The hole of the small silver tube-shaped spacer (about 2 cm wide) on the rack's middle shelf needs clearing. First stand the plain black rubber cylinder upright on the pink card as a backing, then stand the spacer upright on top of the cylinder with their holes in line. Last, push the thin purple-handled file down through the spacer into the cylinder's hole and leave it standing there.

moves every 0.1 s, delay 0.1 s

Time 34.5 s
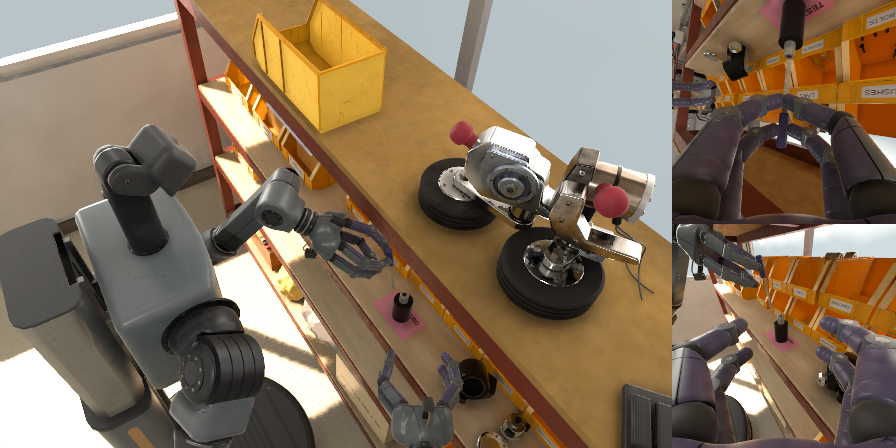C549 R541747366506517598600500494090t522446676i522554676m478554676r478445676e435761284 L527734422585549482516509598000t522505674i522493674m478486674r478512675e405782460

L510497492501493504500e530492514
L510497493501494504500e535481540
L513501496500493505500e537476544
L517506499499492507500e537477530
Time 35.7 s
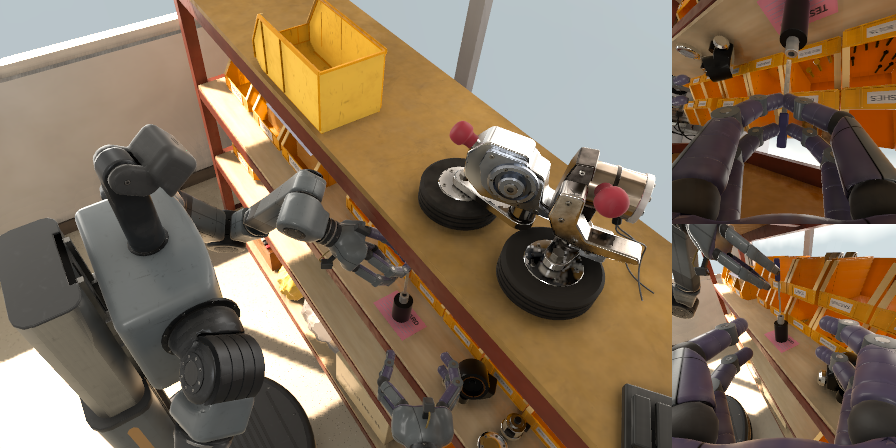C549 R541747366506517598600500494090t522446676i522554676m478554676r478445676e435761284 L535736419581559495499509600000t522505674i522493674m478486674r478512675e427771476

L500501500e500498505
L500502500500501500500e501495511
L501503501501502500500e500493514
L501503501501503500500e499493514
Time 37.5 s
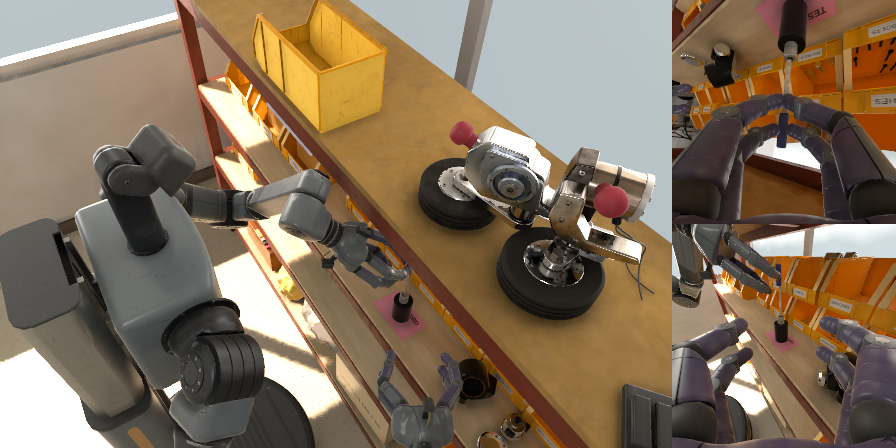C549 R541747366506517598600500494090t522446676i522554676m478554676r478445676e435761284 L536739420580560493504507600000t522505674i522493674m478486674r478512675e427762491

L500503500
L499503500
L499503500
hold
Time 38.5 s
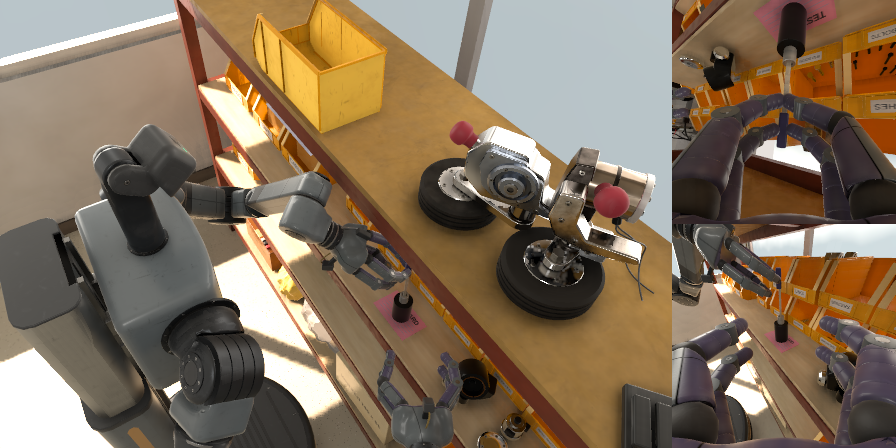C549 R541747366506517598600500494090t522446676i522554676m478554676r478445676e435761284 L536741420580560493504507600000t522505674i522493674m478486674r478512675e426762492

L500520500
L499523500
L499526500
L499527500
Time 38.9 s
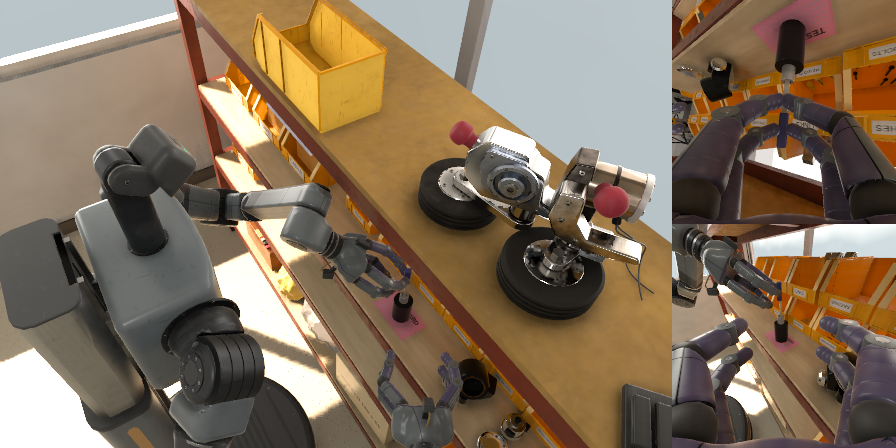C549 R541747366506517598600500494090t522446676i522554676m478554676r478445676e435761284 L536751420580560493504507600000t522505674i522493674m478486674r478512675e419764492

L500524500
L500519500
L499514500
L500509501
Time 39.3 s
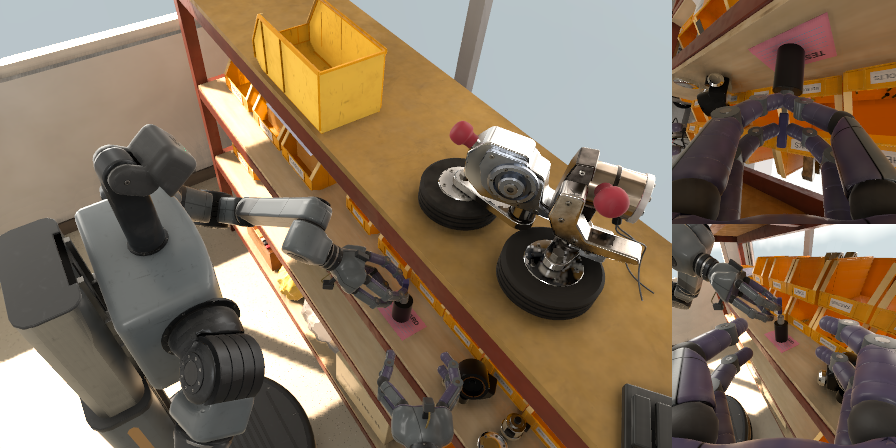C549 R541747366506517598600500494090t522446676i522554676m478554676r478445676e435761284 L535760420580560493504507600000t522505674i522493674m478486674r478512675e413766493

L500505500
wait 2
L500501500
Lt500475484m500538478r500461476
Lt500485490i500526484m500528485r500472484
Lt500505499i500501497m500506497r500495496
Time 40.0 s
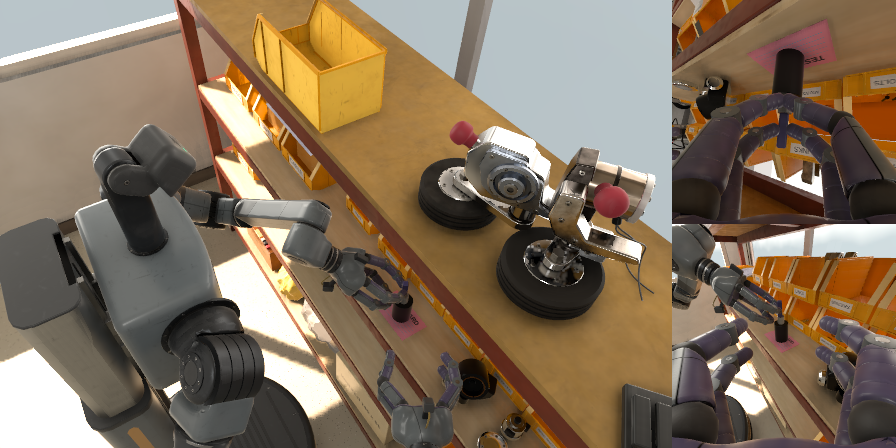C549 R541747366506517598600500494090t522446676i522554676m478554676r478445676e435761284 L535761420580559493504507600000t522505674i522493674m478486674r478512675e413766493

Lt500520502i500483502m500490502r500512501
Lt500520502i500480502m500487502r500515501
Li500482503m500486502r500516502
Lm500492501r500508501
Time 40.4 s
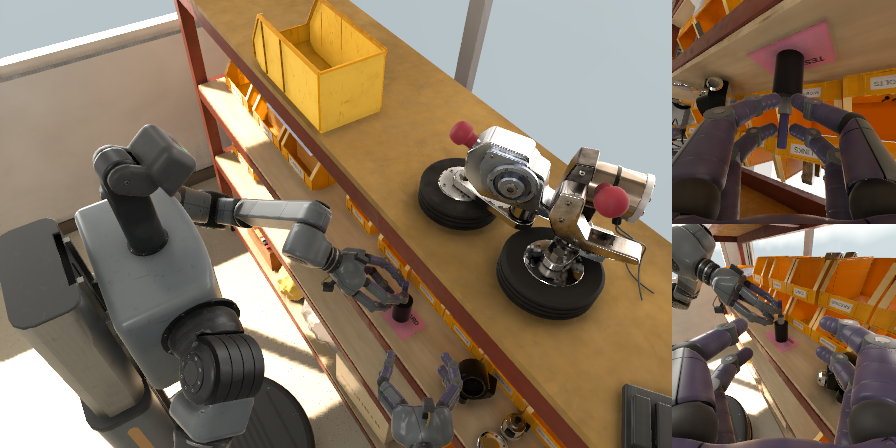C549 R541747366506517598600500494090t522446676i522554676m478554676r478445676e435761284 L535762420580560493504507600026t522524676i522479675m478477676r478523675e413766492

Lt500501500m500498500r500502500
L498499501m500501500r500499500
L489498501
L479497501500501500500r500499500
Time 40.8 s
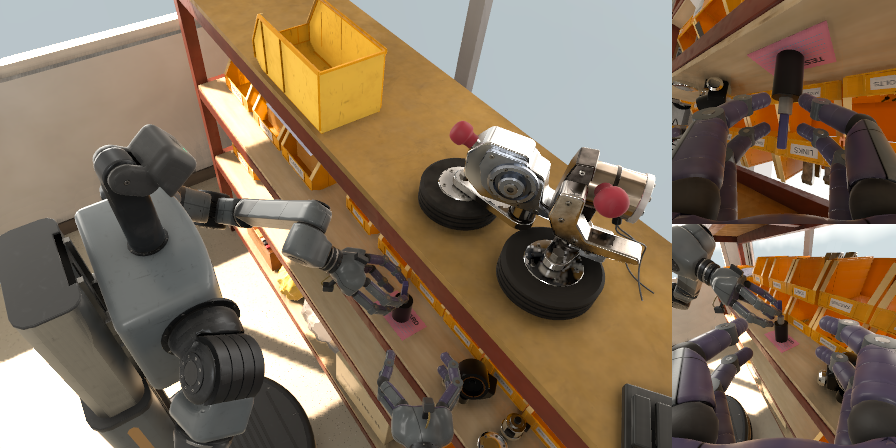C549 R541747366506517598600500494090t522446676i522554676m478554676r478445676e435761284 L535761420580560493504507600033t522527676i522474676m478473676r478528676e411766493

L472495496500505502500
L471496490500510504500e489492513
L476497486501513505500e496491513
L481498484501514506500e502492509
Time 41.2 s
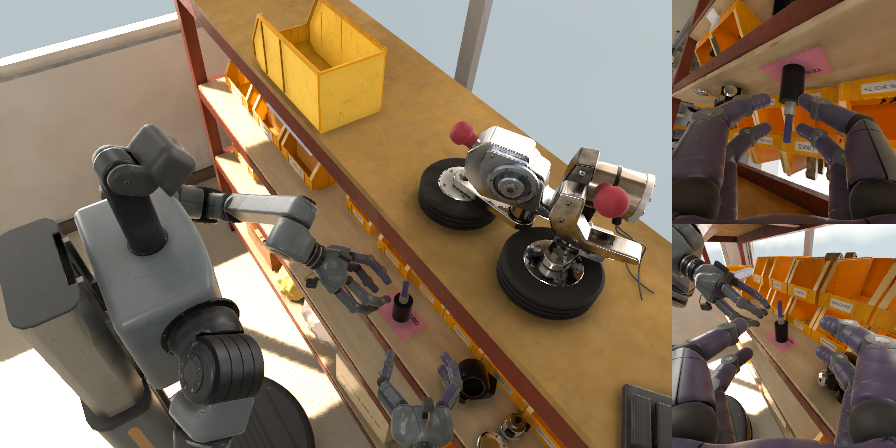C549 R541747366506517598600500494090t522446676i522554676m478554676r478445676e435762284 L523760417577562485514507599033t522527676i522474676m478473676r478527676e406763498

L484498483501515507500
L485498483501515506500
L487498485501514505500
L490498488502511504500
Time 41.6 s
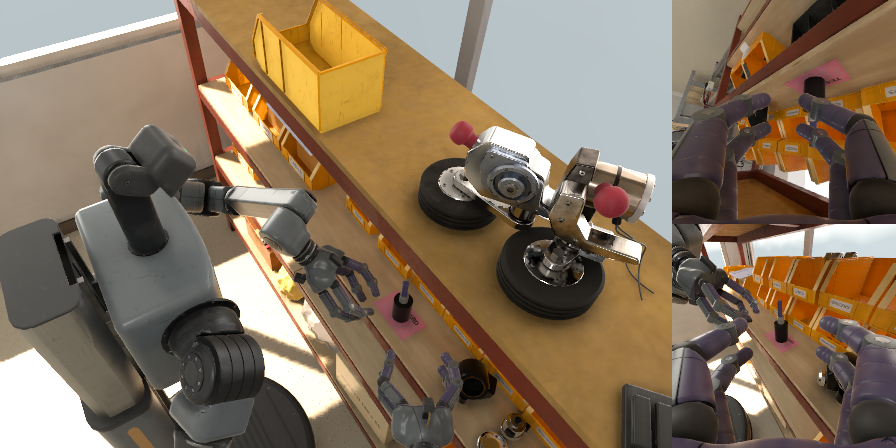C549 R541747366506517598600500494090t522446676i522554676m478554676r478445676e435761284 L515759409566569471534507594033t522527676i522474676m478473676r478527676e409761500

L495499493501506503500
hold
L500500500
hold
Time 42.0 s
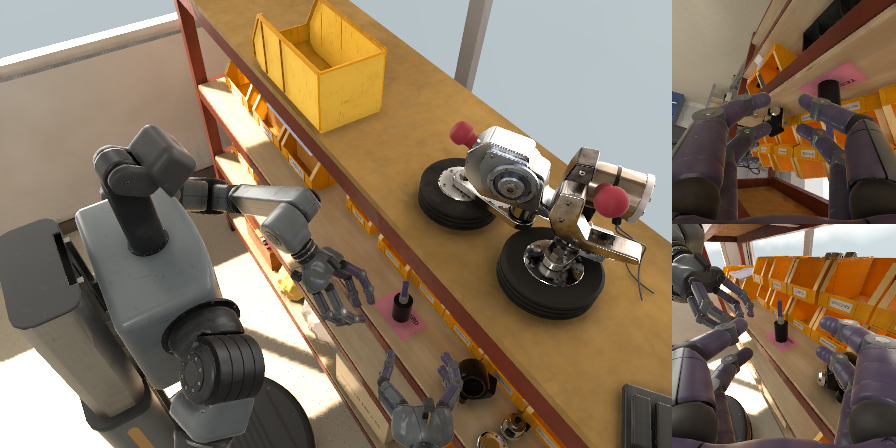C549 R541747366506517598600500494090t522446676i522554676m478554676r478445676e435761284 L513759407561572467541507591033t522527676i522474676m478473676r478527676e411761500

hold
hold
hold
hold
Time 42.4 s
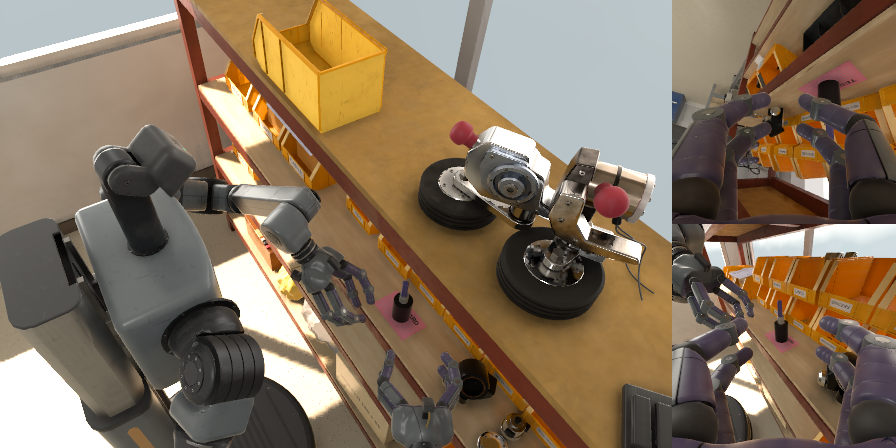C549 R541747366506517598600500494090t522446676i522554676m478554676r478445676e435761284 L513759407561572467541507591033t522527676i522474676m478473676r478527676e411761500

hold
hold
hold
hold
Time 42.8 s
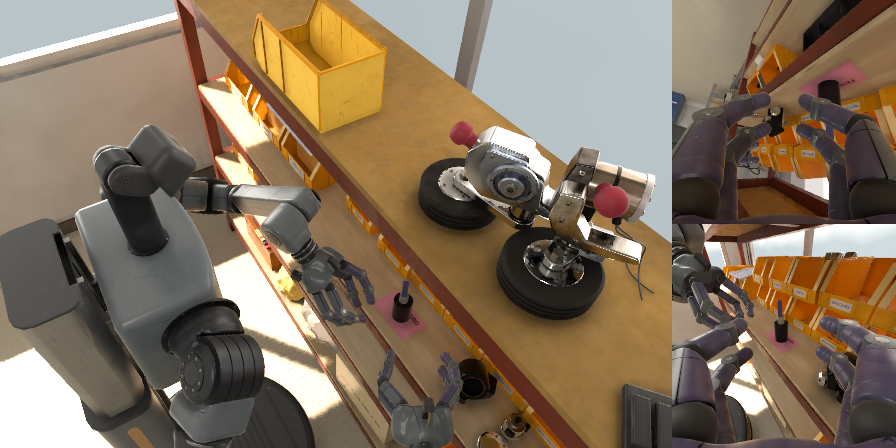C549 R541747366506517598600500494090t522446676i522554676m478554676r478445676e435761284 L513759407561572467541507591033t522527676i522474676m478473676r478527676e411761500

done
